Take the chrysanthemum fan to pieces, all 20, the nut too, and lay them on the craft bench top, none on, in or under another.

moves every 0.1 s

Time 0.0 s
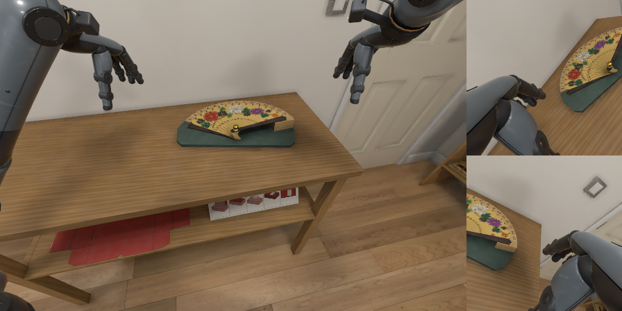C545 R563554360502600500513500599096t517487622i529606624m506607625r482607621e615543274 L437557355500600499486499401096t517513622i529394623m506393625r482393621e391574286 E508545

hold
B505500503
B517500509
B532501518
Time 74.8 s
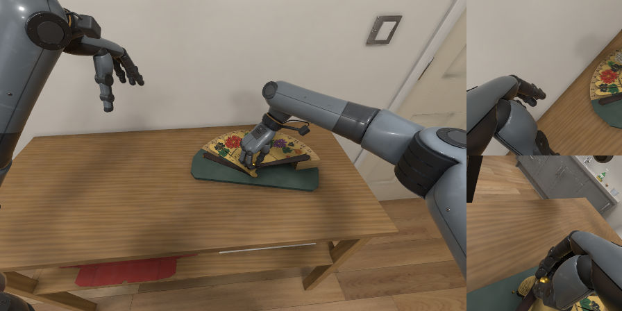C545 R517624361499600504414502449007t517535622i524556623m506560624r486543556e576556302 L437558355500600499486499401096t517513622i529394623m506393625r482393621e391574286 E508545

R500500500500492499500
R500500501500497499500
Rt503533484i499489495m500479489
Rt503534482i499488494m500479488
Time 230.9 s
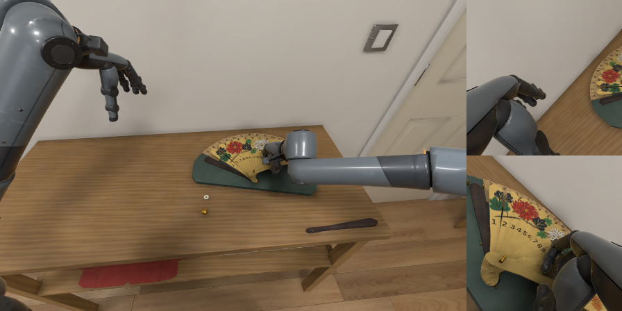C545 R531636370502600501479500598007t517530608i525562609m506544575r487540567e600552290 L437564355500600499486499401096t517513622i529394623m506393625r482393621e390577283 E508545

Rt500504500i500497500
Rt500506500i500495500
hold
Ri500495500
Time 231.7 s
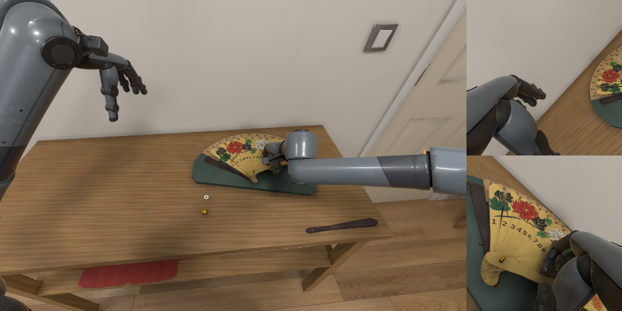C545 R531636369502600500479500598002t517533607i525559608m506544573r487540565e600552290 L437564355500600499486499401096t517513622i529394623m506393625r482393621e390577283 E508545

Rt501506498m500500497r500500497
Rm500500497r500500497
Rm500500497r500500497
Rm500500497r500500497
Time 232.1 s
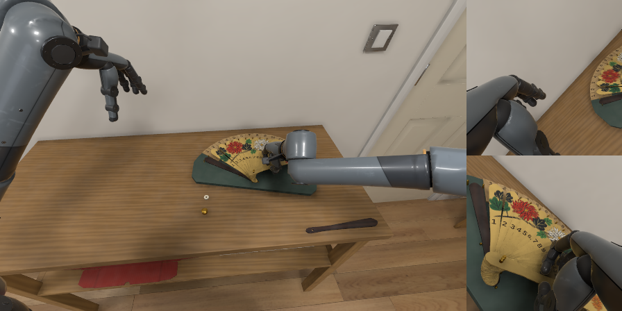C545 R531636370502600500479500598002t517533608i525559608m506544569r487540561e600552290 L437564355500600499486499401096t517513622i529394623m506393625r482393621e390578283 E508545

hold
Rt501506497m500500497r500501497
hold
Rm500500497
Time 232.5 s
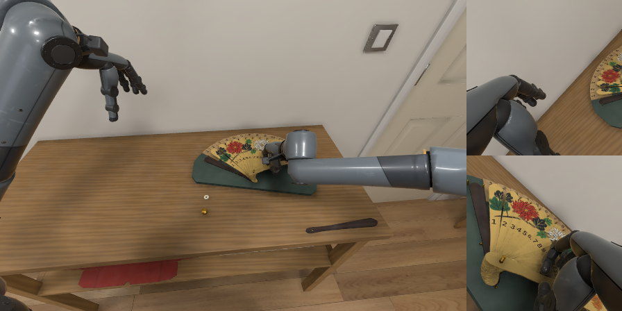C545 R531636370502600500479500598002t517533608i525559608m506544566r487541558e600552290 L437564355500600499486499401096t517513622i529394623m506393625r482393621e390578283 E508545

Rr500501499
R500499500
R500497500
R500496500
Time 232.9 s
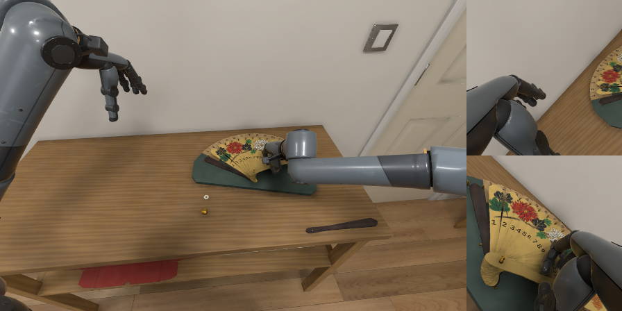C545 R531635370502600500479500598002t517533607i525559608m506544564r487542557e600551290 L437564355500600499486499401096t517513622i529394623m506393625r482393621e390578283 E508545

R500496500
R500496500
R501496500
R501497500
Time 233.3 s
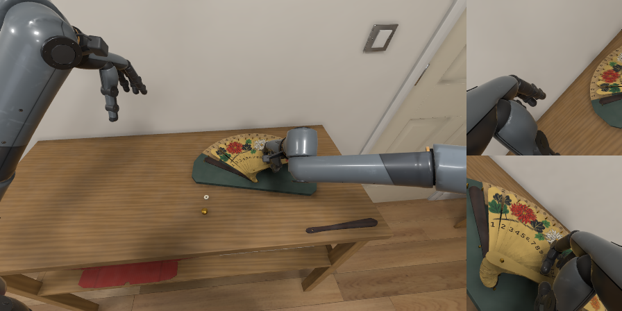C545 R531633370502600500479500598002t517533607i525559608m506544564r487542557e601551289 L437564355500600499486499401096t517513622i529394623m506393625r482393621e390578283 E508545

hold
hold
R500498499
R500496499
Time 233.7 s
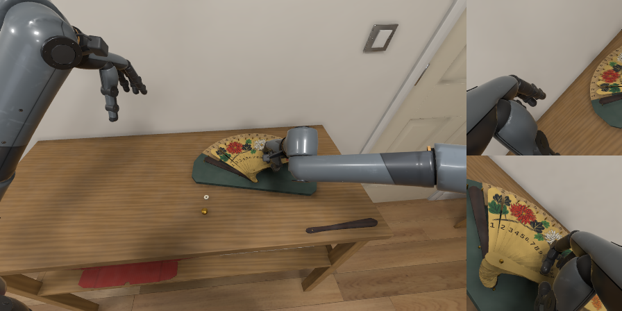C545 R531633369502600500479500598002t517533607i525559608m506544564r487542557e601550289 L437564355500600499486499401096t517513622i529394623m506393625r482393621e390578283 E508545

R500494500
R500492500
R500491500
R500491500
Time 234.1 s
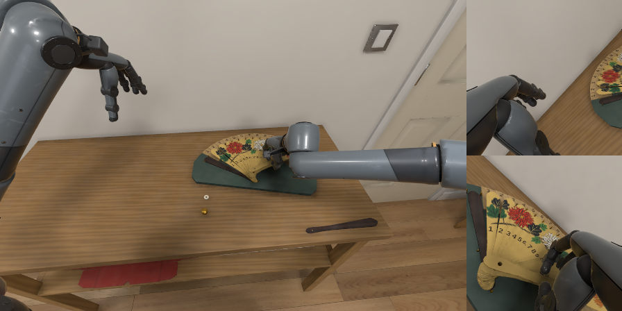C545 R531629370502600501479500598002t517533607i525559608m506544564r487542557e601548289 L437564355500600499486499401096t517513622i529394623m506393625r482393621e390578283 E508545

R500491500
R500491500
R500493500e498489501
R500495500
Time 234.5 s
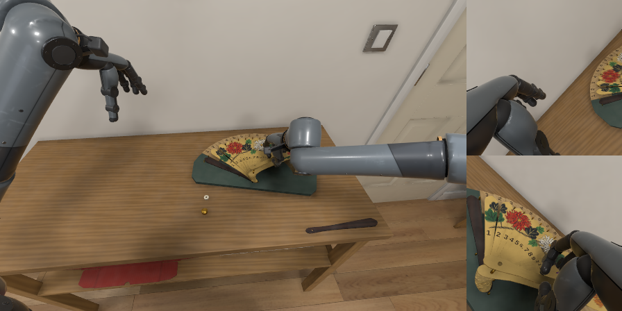C545 R531626370502600501479500598002t517533607i525559608m506544564r487542557e601546289 L437564355500600499486499401096t517513622i529394623m506393625r482393621e390578283 E508545

hold
hold
hold
R503499497500501500500
R507499492500502500500
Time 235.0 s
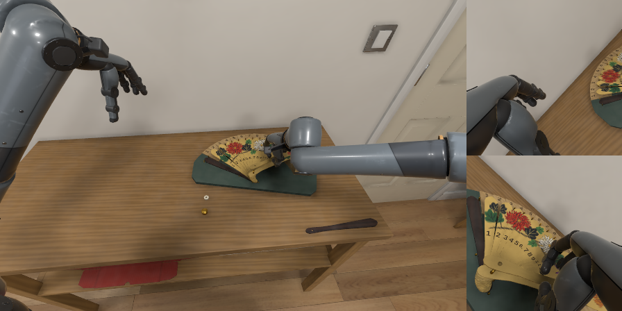C545 R531626369502600500479500598002t517533607i525559608m506544564r487542557e602545288 L437564355500600499486499401096t517513622i529394623m506393625r482393621e390578283 E508545

R514499486500505500500
R521499481500507500500
R528499475500509500500
R533499471500511500500
